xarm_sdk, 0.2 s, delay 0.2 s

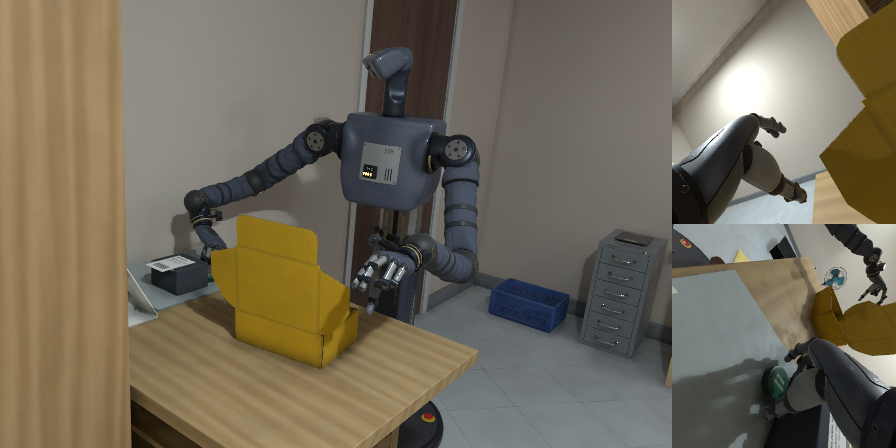R 430 -387 32, 34 -2 -94, 4 100 0, 52, tips 15 1 126, 15 92 125, 7 44 74, -10 40 66, -21 39 59. L 742 255 224, 74 -11 -67, -67 -3 -74, 90, tips 15 6 125, 24 -99 126, 7 -99 125, -10 -40 66, -21 -39 59. Base. Camera 1723 668 661, -86 -43 -27, -46 88 7
right.set_servo_cartesian([430.3, -387.1, 31.9, -179.8, 19.8, 177.6])
right.set_gripper_position(459)
right.move_thumb(14.9, 1.3, 126.5)
right.move_index(15.2, 92.4, 125.3)
right.move_middle(6.6, 43.9, 74.3)
right.move_ring(-9.7, 40.1, 66.2)
right.move_little(-21.4, 38.8, 59.5)
left.set_servo_cartesian([741.7, 254.8, 223.6, -132.0, -5.5, -93.3])
left.set_gripper_position(799)
left.move_thumb(15.3, 6.2, 124.6)
left.move_index(23.9, -99.0, 125.7)
left.move_middle(6.7, -99.2, 124.9)
left.move_ring(-9.7, -40.2, 66.4)
left.move_little(-21.4, -39.0, 59.4)
base.move(0.0, 0.0, 0.0)

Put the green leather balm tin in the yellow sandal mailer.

right.set_servo_cartesian([429.7, -387.8, 23.7, -179.7, 19.8, 177.6])
right.move_thumb(14.8, 1.5, 124.3)
right.move_index(15.2, 90.2, 125.3)
right.move_middle(5.6, 43.9, 74.3)
right.move_ring(-10.6, 40.1, 66.2)
right.move_little(-21.3, 38.8, 59.6)
left.set_servo_cartesian([741.8, 255.0, 223.4, -132.0, -5.6, -93.3])
left.set_gripper_position(796)
left.move_thumb(15.3, 6.1, 124.6)
left.move_middle(6.7, -99.3, 124.9)
left.move_ring(-9.7, -40.5, 66.7)
left.move_little(-20.9, -38.9, 58.6)
base.move(-0.1, 0.0, 0.0)
